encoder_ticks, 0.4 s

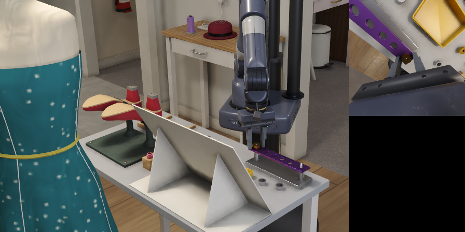R joints -16 35 92 0 52 164, 476 124 872, 0 0 -100, 54 -84 0, 33. Torso joints 455. Camera 2017 481 1663, -85 -35 -40, -36 93 -6
1861,2449,3099,2050,2644,3912,33,455

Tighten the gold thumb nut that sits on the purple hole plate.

1859,2451,3095,2048,2648,3518,33,455
